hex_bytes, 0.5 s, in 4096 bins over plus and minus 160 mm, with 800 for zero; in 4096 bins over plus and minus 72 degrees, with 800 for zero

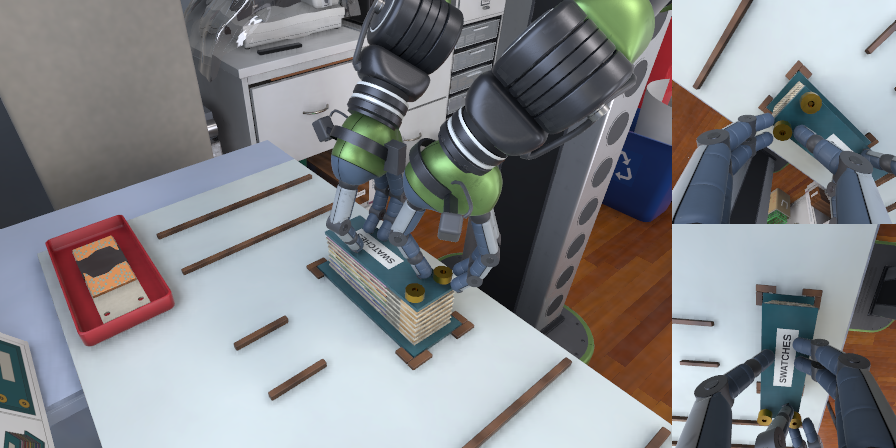R 26 351 449, 0 100 0, 69 0 72, 20, tips 0 -19 145, 12 18 146, -12 18 146. L 105 350 381, 2 100 1, -95 2 30, 22, tips 0 20 146, 12 -19 147, -12 -19 147. Base. Camera 446, -2 60 80, 100 3 0

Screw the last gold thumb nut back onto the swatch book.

800800800800800800D3380080080080080080080080080081480B7FE7F77FB5B9D22800800800800800800800800800800800800
